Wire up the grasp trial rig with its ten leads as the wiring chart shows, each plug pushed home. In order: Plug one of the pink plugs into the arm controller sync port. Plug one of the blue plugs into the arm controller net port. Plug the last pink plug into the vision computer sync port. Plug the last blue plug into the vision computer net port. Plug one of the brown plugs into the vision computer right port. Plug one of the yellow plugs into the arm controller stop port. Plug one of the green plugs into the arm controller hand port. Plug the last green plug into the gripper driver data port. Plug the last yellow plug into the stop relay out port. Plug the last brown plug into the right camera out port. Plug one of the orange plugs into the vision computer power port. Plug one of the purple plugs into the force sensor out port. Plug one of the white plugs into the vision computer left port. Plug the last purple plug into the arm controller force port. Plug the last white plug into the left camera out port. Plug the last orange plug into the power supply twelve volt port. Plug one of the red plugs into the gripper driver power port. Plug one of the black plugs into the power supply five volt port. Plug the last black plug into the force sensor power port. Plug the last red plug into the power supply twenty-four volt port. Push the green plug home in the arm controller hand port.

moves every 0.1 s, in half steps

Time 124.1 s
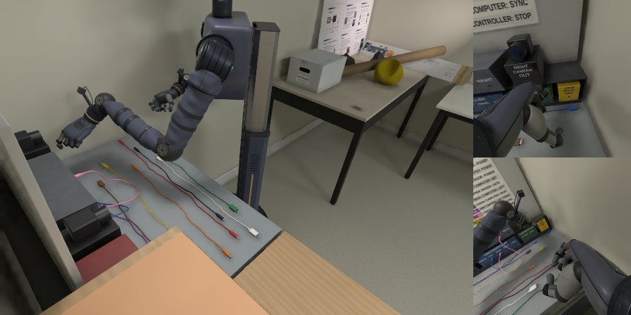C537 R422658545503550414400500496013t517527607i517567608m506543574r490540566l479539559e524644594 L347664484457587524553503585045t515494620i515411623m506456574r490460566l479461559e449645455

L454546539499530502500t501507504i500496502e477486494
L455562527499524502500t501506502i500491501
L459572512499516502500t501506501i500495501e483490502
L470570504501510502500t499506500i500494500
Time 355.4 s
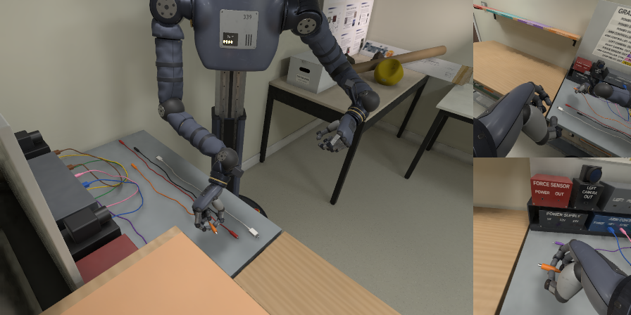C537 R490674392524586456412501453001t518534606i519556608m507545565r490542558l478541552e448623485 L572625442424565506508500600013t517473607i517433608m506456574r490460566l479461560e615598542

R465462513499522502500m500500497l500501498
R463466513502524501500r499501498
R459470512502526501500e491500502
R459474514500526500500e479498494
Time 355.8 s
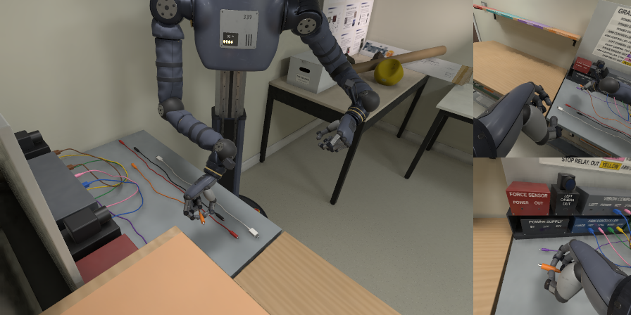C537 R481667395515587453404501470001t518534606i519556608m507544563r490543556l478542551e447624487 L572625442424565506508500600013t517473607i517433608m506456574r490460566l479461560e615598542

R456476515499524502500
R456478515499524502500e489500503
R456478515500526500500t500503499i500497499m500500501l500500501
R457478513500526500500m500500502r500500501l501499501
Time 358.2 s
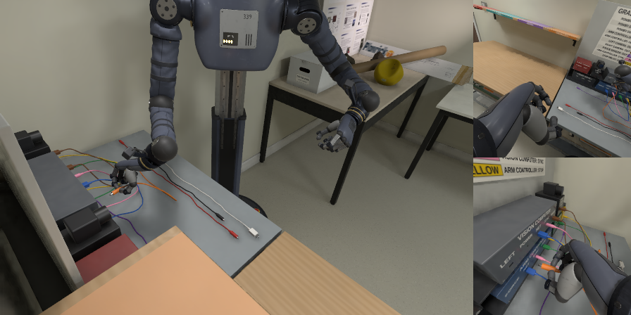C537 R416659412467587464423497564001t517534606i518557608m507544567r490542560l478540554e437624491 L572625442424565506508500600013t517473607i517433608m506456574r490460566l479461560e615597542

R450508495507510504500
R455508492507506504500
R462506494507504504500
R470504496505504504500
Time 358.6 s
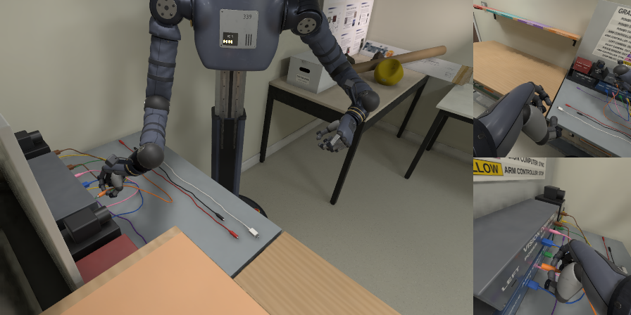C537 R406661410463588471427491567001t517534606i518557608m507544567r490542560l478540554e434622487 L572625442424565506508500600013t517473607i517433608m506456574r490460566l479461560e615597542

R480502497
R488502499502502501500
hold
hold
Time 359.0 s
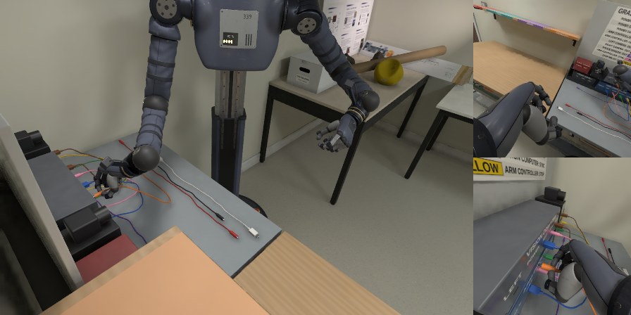C537 R404661410462588472427490568001t517534606i518557608m507544567r490542560l478540554e433622486 L572625442424565506508500600013t517473607i517433608m506456574r490460566l479461560e615597542

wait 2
R499498498
hold
R497496495500502500500
R497494495500504500500
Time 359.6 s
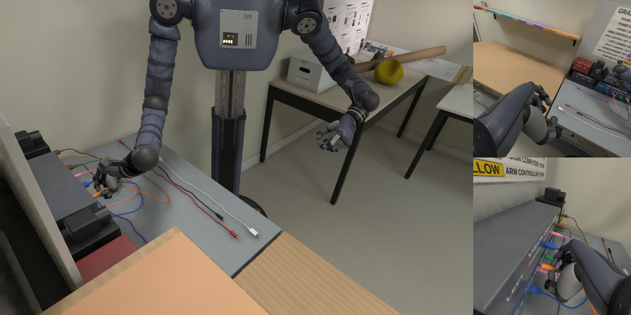C537 R404660409462588472428490569001t517534606i518557608m507544567r490542560l478540554e433622485 L572625442424565506508500600013t517473607i517433608m506456574r490460566l479461560e615597542

R497494495500506500500e495496488
R495496496
R495496496499502502500
R497496497499502502500
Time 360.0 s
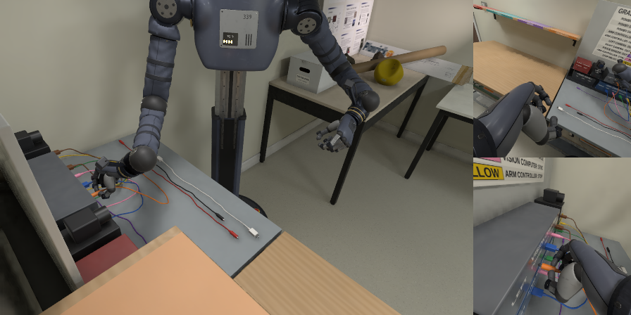C537 R403659409460588473430490571001t517534606i518557608m507544567r490542560l478540554e433621483 L572625442424565506508500600013t517473607i517433608m506456574r490460566l479461560e615597542

R500498500500502500500
R500498500
hold
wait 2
R499502502
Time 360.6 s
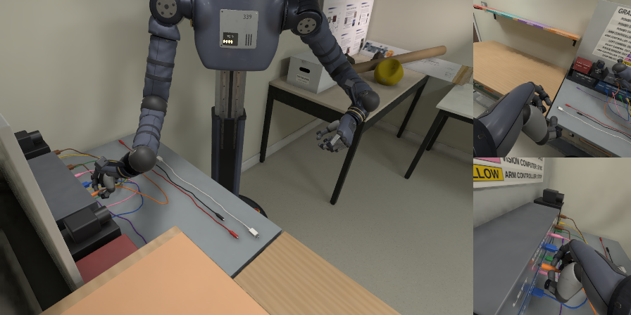C537 R403659409460588474431490571001t517534606i518557608m507544567r490542560l478540554e433621482 L572625442424565506508500600013t517473607i517433608m506456574r490460566l479461560e615597542

hold
Ri501497498l501500501
R500502500
hold
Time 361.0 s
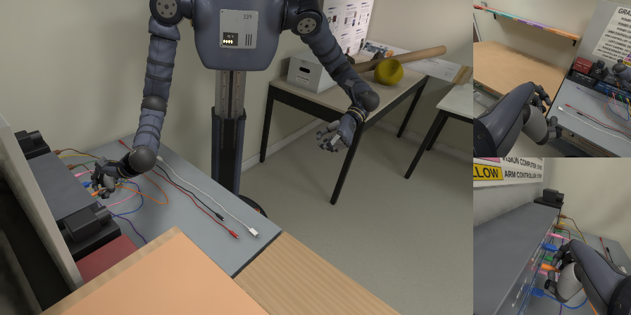C537 R403660409460588474431490571001t517534606i519556608m507544567r490542560l479540555e433621483 L572625442424565506508500600013t517473607i517433608m506456574r490460566l479461560e615597542

hold
hold
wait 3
R498502499
R499502498
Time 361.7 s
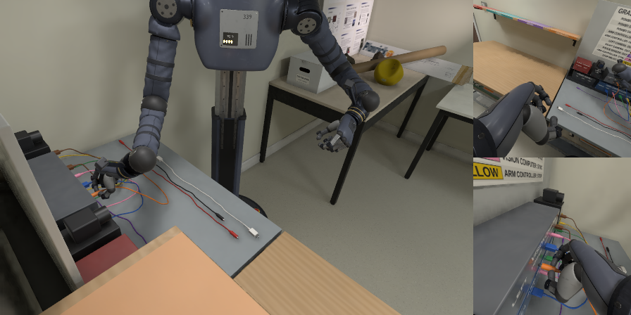C537 R402660409460588474431490571001t517534606i519556608m507544567r490542560l479540555e433621482 L572625442424565506508500600013t517473607i517433608m506456574r490460566l479461560e615597542

R497500497
hold
R497500497
R497500497
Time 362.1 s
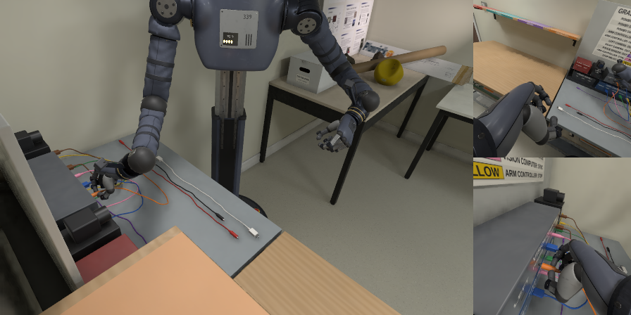C537 R402660408460588474431490571001t517534606i519556608m507544567r490542560l479540555e433621482 L572625442424565506508500600013t517473607i517433608m506456574r490460566l479461560e615597542

R497500497
R497500497
R497500497
R497500497i500497498
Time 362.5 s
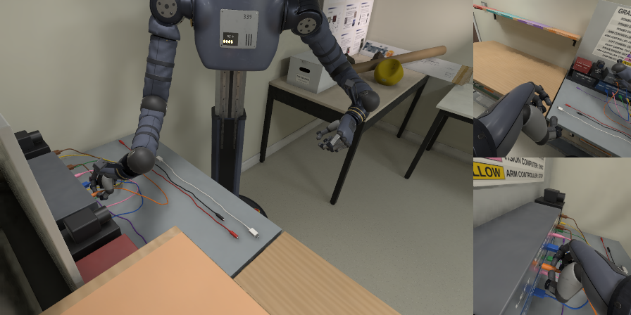C537 R402660408460588474431490571001t517534606i519556608m507544567r490542560l479540555e433621482 L572625442424565506508501600013t517473607i517433608m506456574r490460566l479461560e615597543

R495500495t501503499i500496498r500500499l500500499
Rm500500499
R500500500i501495498m500500498r500500498l500501498
Rt502504499m500500497r500501497
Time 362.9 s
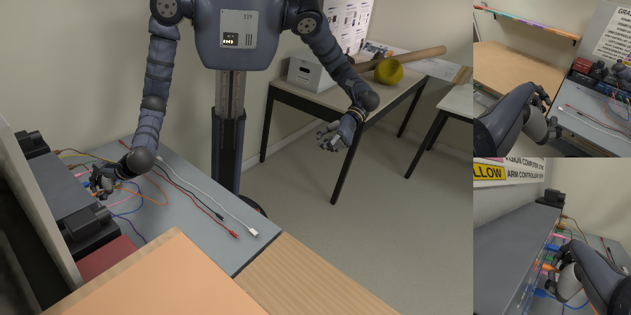C537 R401660407460588473431490571001t517534606i519556607m507544567r490542559l479540554e433621481 L572625442424565506508501600013t517473607i517433608m506456574r490460566l479461560e615597543

Rl500501498
Rm500500498
Rt501504498
hold
Rt501505498
Rt501506498i501494497r500500499
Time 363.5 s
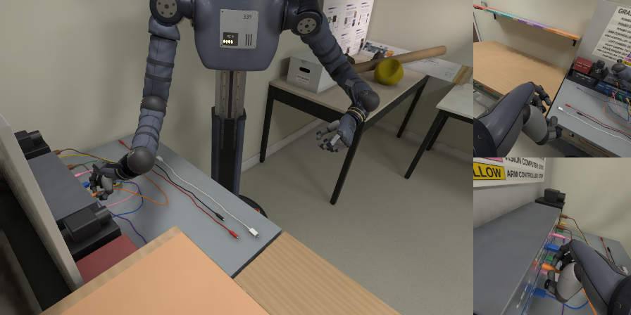C537 R402660408460588474431490571001t518534606i519556608m507544564r490543557l478541552e433621481 L572625442424565506508500600013t517473607i517433608m506456574r490460566l479461560e615597542

Rm500501499
R498500499t501507497
hold
hold
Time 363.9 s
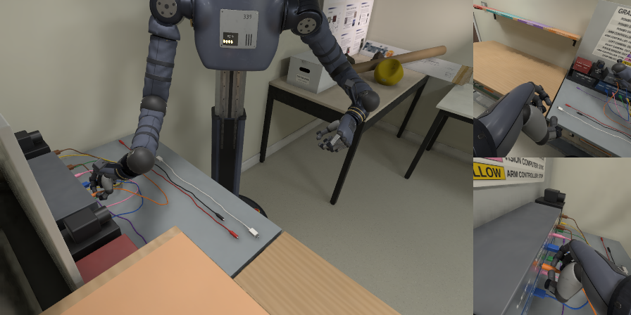C537 R401660408460588474431490571001t517535606i519556608m507545563r490543556l478541551e433621481 L572625442424565506508500600013t517473607i517433608m506456574r490460566l479461560e615597542

Rr500501499l500501499
R499502498
Rt501507497i501493496
R499500498t502508496i502491495
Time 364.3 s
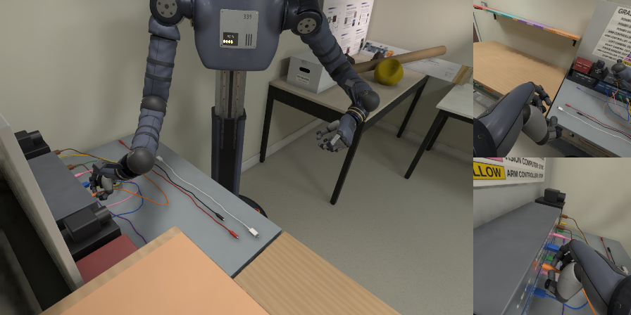C537 R401660407460588474431490571001t517535606i519556608m507545563r490543556l478542550e433621481 L572625442424565506508501600013t517473607i517433608m506456574r490460566l479461560e615597542

Rt502510495i502490494
R496498499t502511495i503489494
Rt502513494i503488493
R497500497t502514493i501486491
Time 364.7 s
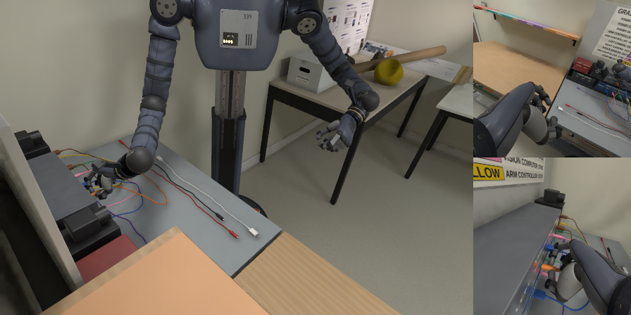C537 R401660408460588473431490571000t516535606i521556609m507545563r490543556l478542550e432621482 L572625442424565506508501600013t517473607i517433608m506456574r490460566l479461560e615597542

Ri497485490
R501502498
R498500499
hold
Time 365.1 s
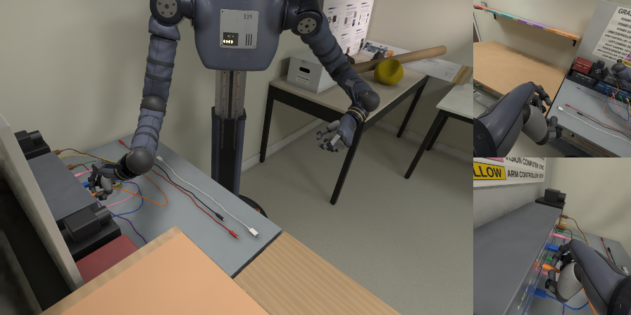C537 R401660407460588474431490571000t517535606i519556609m507545563r490543556l478542550e433621481 L572625442424565506508501600013t517473607i517433608m506456574r490460566l479461560e615597542

hold
hold
hold
hold
R497500495
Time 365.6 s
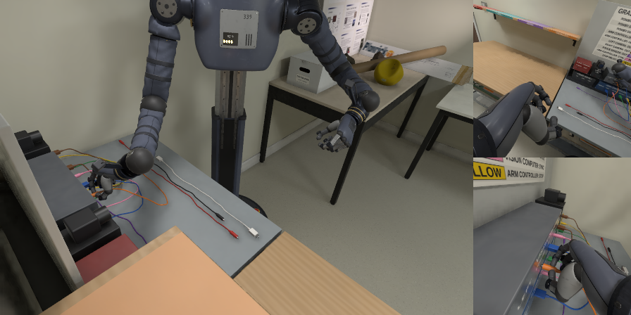C537 R401660407460588474431490571000t517535606i519556608m507545563r490543556l478542550e432621481 L572625442424565506508500600013t517473607i517433608m506456574r490460566l479461560e615597542

hold
R495500495
hold
R493500494
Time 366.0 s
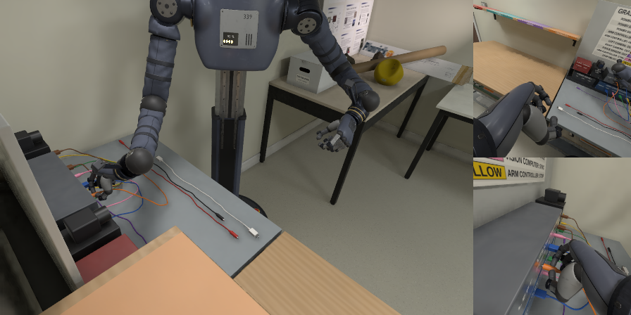C537 R401660407460588474431490571000t516535606i519556608m507545563r490543556l478542550e432620481 L573625442424565506508501600013t517473607i517433608m506456574r490460566l479461560e615597542

R492500492
hold
R492498492
R491498489
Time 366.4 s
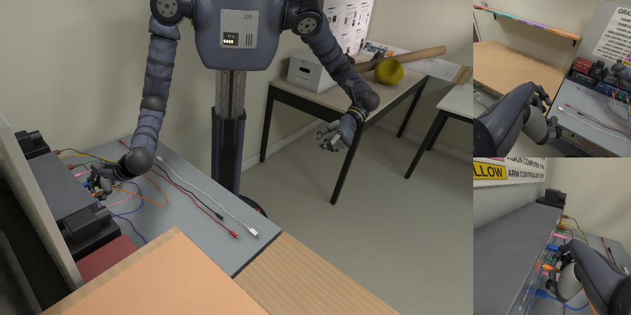C537 R401660407460588474431490571000t516536606i519556608m507545563r490543556l478542550e432620481 L573625442424565506508501600013t517473607i517433608m506456574r490460566l479461560e615597543

Rt505514493
R490498491
hold
R489500489
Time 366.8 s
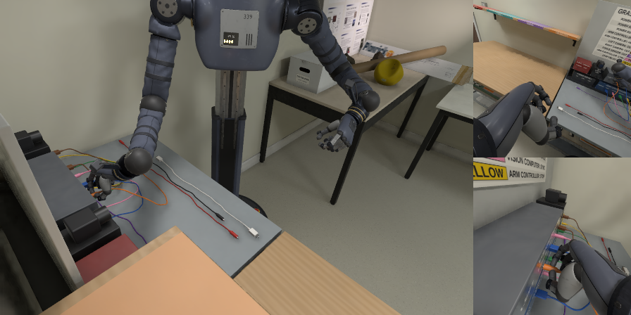C537 R400660407460588474431490571000t516536606i519556608m507545563r490543556l478542550e432620480 L573625442424565506508501600013t517473607i517433608m506456574r490460566l479461560e615597543

R489500489
hold
R492500492
R492500492
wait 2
R495500495
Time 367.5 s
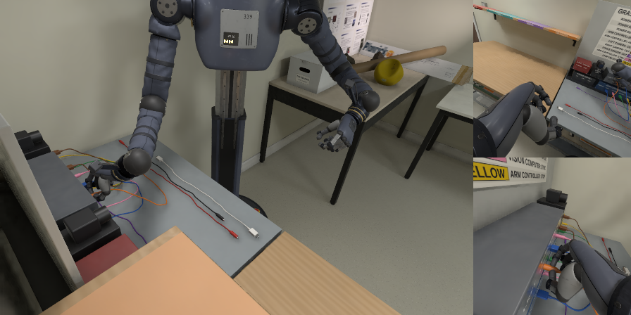C537 R400660406460588474431490571000t516536606i519556608m507545563r490543556l478542550e432620480 L573625442424565506508501600013t517473607i517433608m506456574r490460566l479461560e615597543

R499500498
R500502500t506514493
R501500502
R503500503
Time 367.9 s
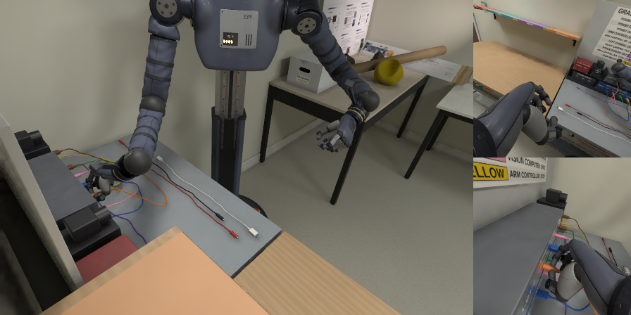C537 R400660406460588473431490571000t517535606i520556608m507545563r490543556l478542550e432620480 L572625442424565506508500600013t517473607i517433608m506456574r490460566l479461560e615597542

R503500503t505512494i502487491
Rt504508496i501491494
Rt503507497i501493495
Rt502508496i501492495
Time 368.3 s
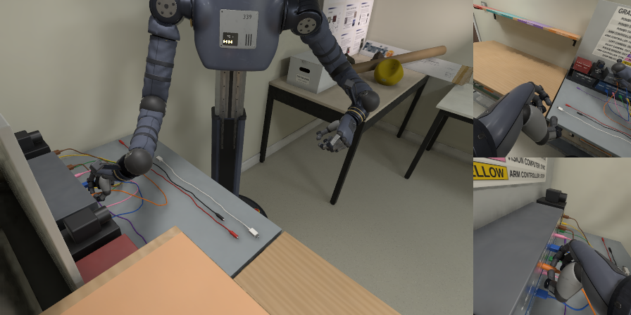C537 R400660406460588474430490571001t519535607i519556608m507545563r490543556l478542550e432620481 L572625442424565506508500600013t517473607i517433608m506456574r490460566l479461560e615597542

Rt502507497i501493496
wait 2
Rt501504498i501497498
R500500500t500500499i500499500
R498500499t500498500i500502500
Rt500497500i499503500
Rt500496501i499504499
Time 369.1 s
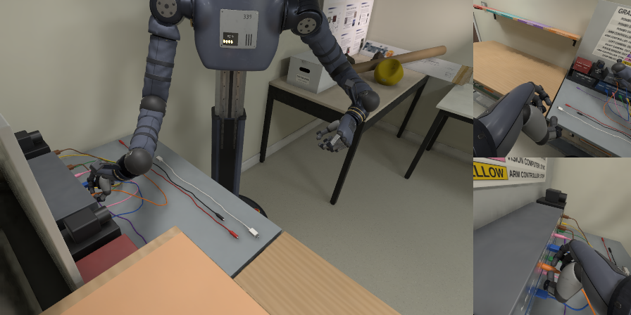C537 R400660407460588474431490571004t519532607i518558608m507545563r490543556l478542550e432620480 L572625442424565506508500600013t517473607i517433608m506456574r490460566l479461560e615597543

Rt500494500i499508499m500499503r500499502l500499501
Rt499496500m500499506r500496504l501497503
Rt499499499r500499505l500498504
Rm500500506r500499503l501498506
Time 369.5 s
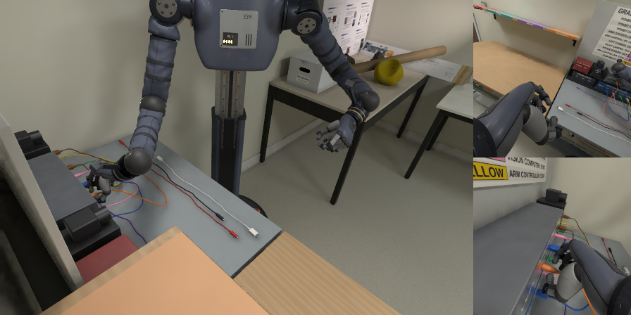C537 R400660406460588474431490571012t518528606i518565607m507544568r490541560l478540554e432620480 L572625442424565506508500600013t517473607i517433608m506456574r490460566l479461560e615597542

Rm500500505r500501505
Rt500501500m500499505l501500504
Rl500500502
Rr500500502l500500502
hold
Rr500499501
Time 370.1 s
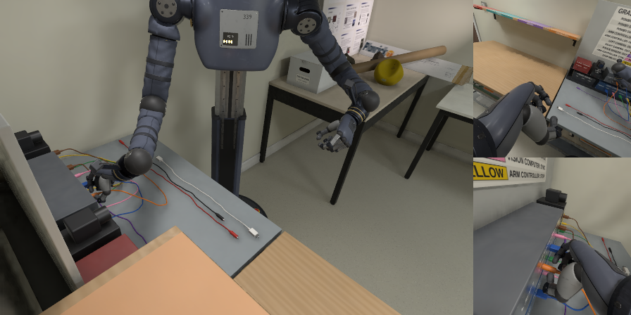C537 R400660406460588474431490571010t518529606i517565607m507543574r490541565l479539559e432620480 L572625442424565506508500600013t517473607i517433608m506456574r490460566l479461560e615597542

R501496502r500499501
R507488506
R512480508
R518474509500496500500
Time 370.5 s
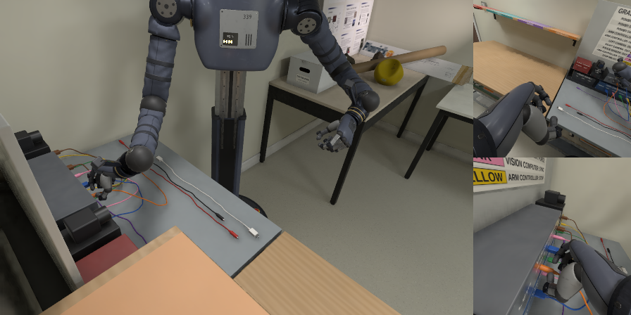C537 R402658407460588473430490571010t518529606i517565607m507543574r490540566l479539560e433621481 L572625442424565506508500600013t517473607i517433608m506456574r490460566l479461560e615597542

R530474504498490499500
R547482494497482497500
R558492487495474496500
R561500483495472496500e503506518
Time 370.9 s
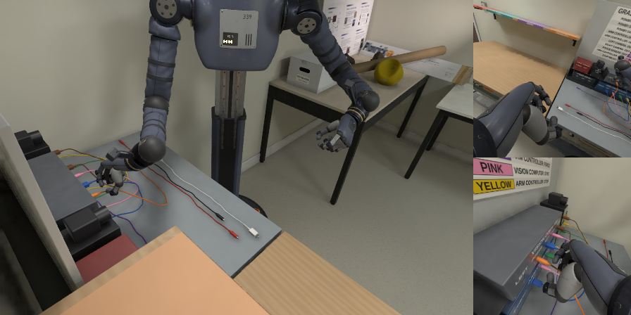C537 R411654406466588467422493562010t518529606i517565607m507543574r490540566l479539560e434622485 L572625442424565506508500600013t517473607i517433608m506456574r490460566l479461560e615597542

R561504481495470495500
R559506481495470495500
R557510480495470495500
R551512479495470496500
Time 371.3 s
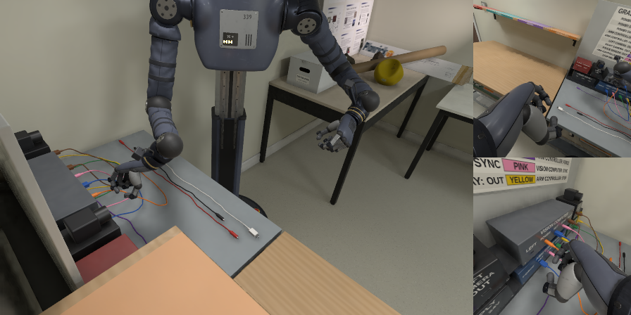C537 R425655402477587457410498543010t518529606i517565607m507543574r490540566l479539560e436623488 L572625442424565506508500600013t517473607i517433608m506456574r490460566l479461560e615598542

R546516477497468497500
R542520476497468497500
R538524475499470498500
R534526474500470500500e486496498
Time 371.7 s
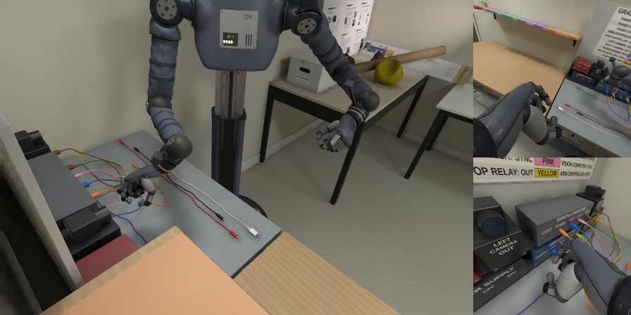C537 R435659396490587452402500521010t518529606i517565607m507543574r490540566l479539560e435623489 L572625442424565506508500600013t517473607i517433608m506456574r490460566l479461560e615598542

R530526473498468499500
R530528473498468499500
R532528474501470498500
R531528471500470500500
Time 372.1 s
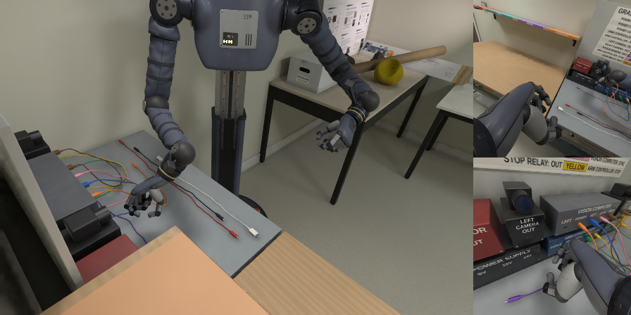C537 R442665390501587450400500497010t518529606i517565607m507543574r490540566l479539560e433622488 L572625442424565506508500600013t517473607i517433608m506456574r490460566l479461560e615597542

R531528471500468500500
R531528471500468500500
R529530471498470499500
R529532469499470498500
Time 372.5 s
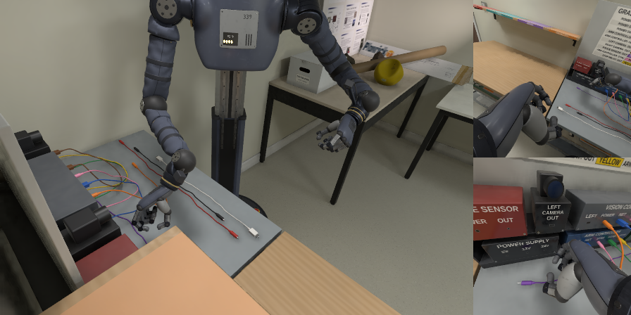C537 R450672384512587452403500474010t518529606i517565607m507543574r490540566l479539560e432622485 L572625442424565506508500600013t517473607i517433608m506456574r490460566l479461560e615597542

R528534464499468498500
R525536461498468499500e490490470
R521540462496472499500
R511546466497476497500
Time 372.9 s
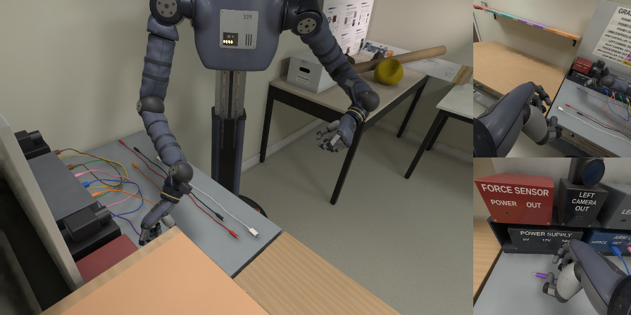C537 R456680376524586455412500453010t518529606i517565607m507543574r490540566l479539560e431620479 L572625442424565506508500600013t517473607i517433608m506456574r490460566l479461560e615598543

R507548473499482498500
R503546482498490499500
R501538490498496499500
R499528496
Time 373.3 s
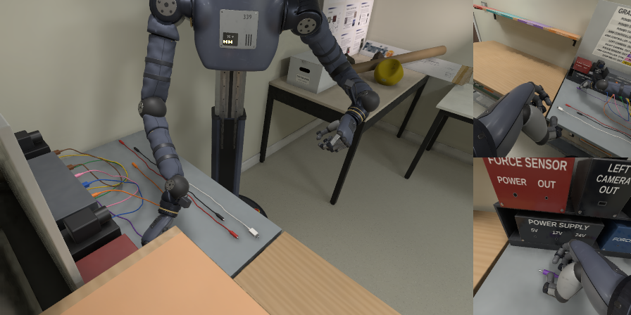C537 R457690371529585456417500445010t518529606i517565607m507543574r490540566l479539560e434619474 L572625442424565506508500600013t517473607i517433608m506456574r490460566l479461560e615598543

R498518499
R500508500
hold
hold
hold
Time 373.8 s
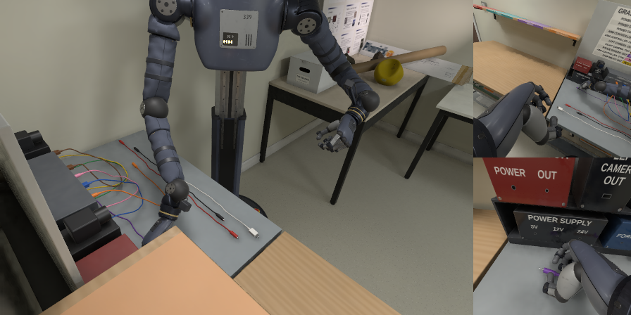C537 R457693371529585456417500445010t518529606i517565607m507543574r490540566l479539560e435618474 L572625442424565506508500600013t517473607i517433608m506456574r490460566l479461560e615598542

hold
R498502499
R496506499
R494508498
R494508498
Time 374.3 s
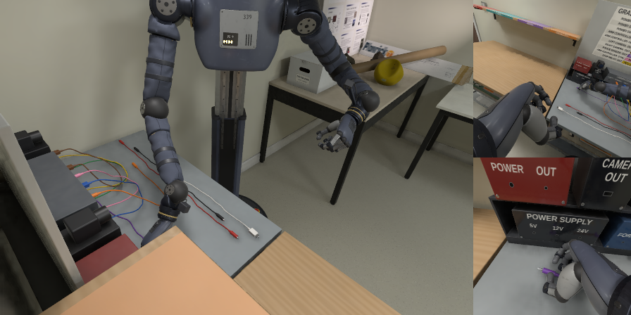C537 R456694371529585456417500445010t518529606i517565607m507543574r490540566l479539560e436618473 L572625442424565506508500600013t517473607i517433608m506456574r490460566l479461560e615598542

R496510499
R498512499
R500510500
R499510502
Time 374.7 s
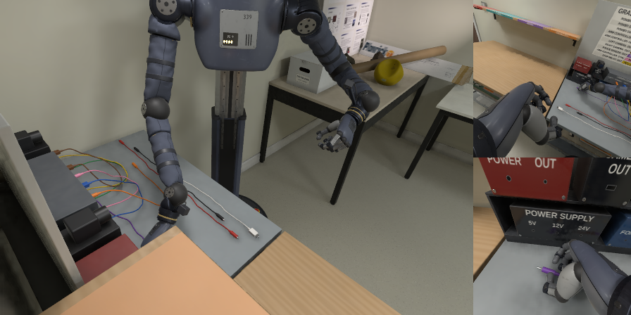C537 R456696371529585456417500445010t518529606i517565607m507543574r490540566l479539560e437618472 L572625442424565506508500600013t517473607i517433608m506456574r490460566l479461560e615598542

R500508500
R500508500
hold
R500504500
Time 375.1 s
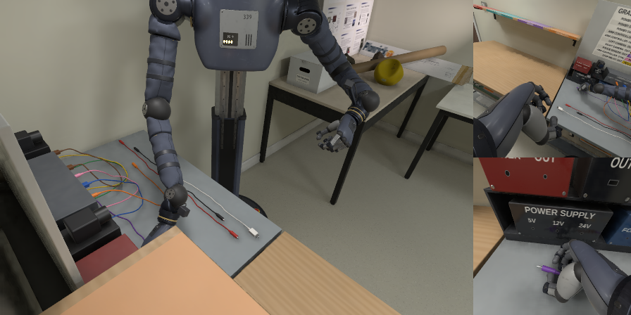C537 R456698371529585456417500445010t518529606i517565607m507543574r490540566l479539560e438618471 L572625442424565506508500600013t517473607i517433608m506456574r490460566l479461560e615598542

R500504500
hold
R500502500
R500504500
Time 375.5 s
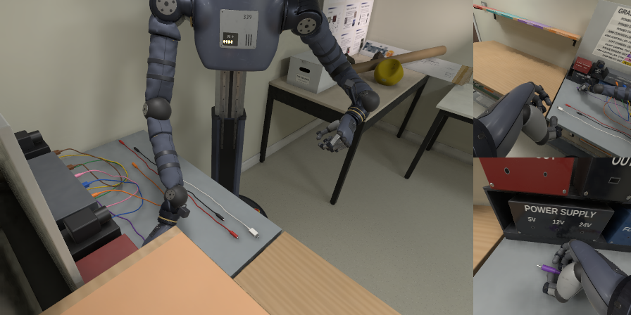C537 R456698371529585456417500445010t518529606i517565607m507543574r490540566l479539560e438618471 L572625442424565506508500600013t517473607i517433608m506456574r490460566l479461560e615598542

R500504500
hold
R500502500
R500504500
